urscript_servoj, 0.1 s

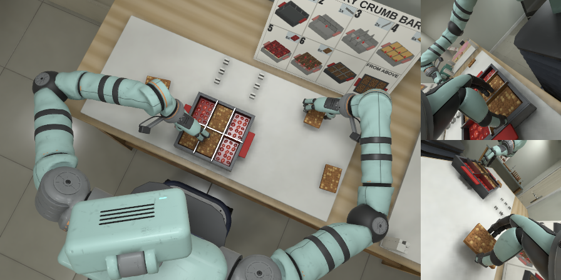R joints 65 57 -47 70 139 -95 -41, 559 -252 59, 0 -1 -100, 0 100 -1, 47, tips 13 10 105, 18 69 105, 3 69 105. L joints 59 54 -49 129 107 -79 12, 348 60 76, -2 0 -100, 0 100 0, 53, tips 13 -6 104, 18 -72 105, 4 -72 104. Torso joints 243. Base. Camera 181 -77 1112, 16 7 -98, 41 -91 0
servoj([1.1386, 0.9946, -0.8271, 1.2211, 2.4214, -1.6607, -0.7212]) # right
rq_move(108) # right
set_thumb([0.013, 0.010, 0.105]) # right
set_index([0.018, 0.069, 0.105]) # right
set_middle([0.003, 0.069, 0.105]) # right
servoj([1.0334, 0.9472, -0.8551, 2.2474, 1.8745, -1.3726, 0.2115]) # left
rq_move(87) # left
set_thumb([0.013, -0.006, 0.104]) # left
set_index([0.018, -0.072, 0.105]) # left
set_middle([0.004, -0.072, 0.104]) # left
set_torso([0.243])
set_base([0.000, 0.000, 0.0000])

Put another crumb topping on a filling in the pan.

servoj([1.1151, 1.0766, -0.8225, 1.5182, 2.3816, -1.5597, -0.5450]) # right
rq_move(158) # right
set_thumb([0.014, 0.022, 0.103]) # right
set_index([0.018, 0.061, 0.104]) # right
set_middle([0.003, 0.066, 0.104]) # right
servoj([1.0322, 1.0022, -0.8346, 2.2777, 1.8332, -1.3486, 0.3216]) # left
rq_move(73) # left
set_thumb([0.013, -0.004, 0.104]) # left
set_index([0.018, -0.074, 0.105]) # left
set_middle([0.004, -0.073, 0.105]) # left
set_base([0.000, 0.000, 0.0002])
